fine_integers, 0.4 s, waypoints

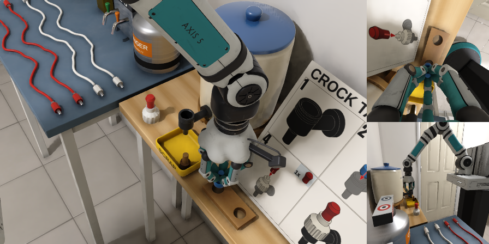R 554 -56 68, 0 0 -100, -92 39 0, 11, tips 0 -14 147, 13 -4 147, 8 11 147, -8 11 147, -13 -4 147. Camera 297 -422 701, 28 61 -74, 92 -39 3
55377,-5598,6758,17321,-26194,-72,1087,0,-1364,14668,1295,-393,14687,786,1091,14698,-788,1062,14717,-1324,-424,14654

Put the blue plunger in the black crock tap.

53526,119,14024,17333,-26195,-32,0,0,-391,13935,-198,62,13534,-128,-185,13558,147,-210,13558,115,37,13612
